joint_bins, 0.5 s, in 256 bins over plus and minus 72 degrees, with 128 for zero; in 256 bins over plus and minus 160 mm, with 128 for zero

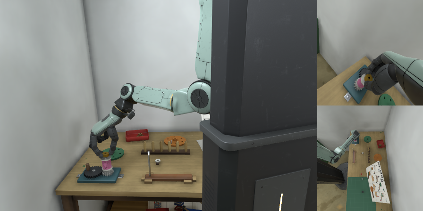R joints -34 0 90 31 -68 -58, 378 335 874, -1 0 -100, 8 100 0, 19, tips 19 37 148, 31 75 149, 8 75 149, -13 51 67. Torso joints 834. Base. Camera -502 328 1321, 93 -24 -29, -26 -96 -5

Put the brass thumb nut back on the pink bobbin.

114 118 138 92 151 198 9 128 128 128 128 128 128 128 128 128 128 128 128 128 128 128 128
